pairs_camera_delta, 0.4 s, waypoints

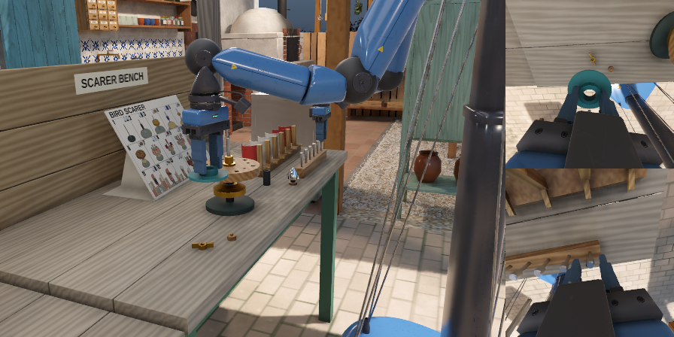R 268 -122 1785, 2 96 27, 40 -26 88, 36. L -95 -7 976, 2 96 28, 60 -23 77, 40. Base. Camera 464, -2 -96 -27

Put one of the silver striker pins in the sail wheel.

R: position x=-1 y=+3 z=+0 rotation rx=+0.1 ry=+0.0 rz=+0.0 | L: position x=+0 y=+0 z=+0 rotation rx=+0.0 ry=-0.3 rz=-0.1 grip=-11 | base forward=+0 left=-1 turn_left=+0.0
